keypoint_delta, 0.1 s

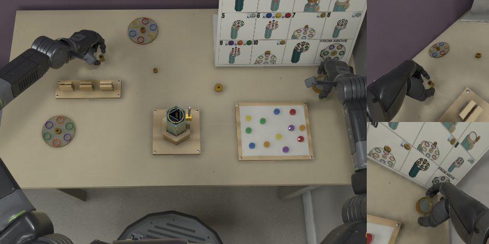R 431 1065 467, 0 100 0, 16 0 99, 68, tips 15 5 124, 24 88 126, 6 88 125, -10 40 66, -22 39 60. L -254 1064 557, 20 98 -4, -32 3 -95, 14, tips 15 -27 124, 15 -68 126, 6 -43 74, -10 -40 67, -22 -39 60. Base. Camera 1091, 1 95 31, 100 -1 0

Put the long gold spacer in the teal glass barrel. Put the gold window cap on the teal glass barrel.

R501507501499501496501500505t500500500i500500500m500500500r500500499l500500500 L500506501498499496501499505t500500500i500500500m500500500r500500500l500500500 B500500500
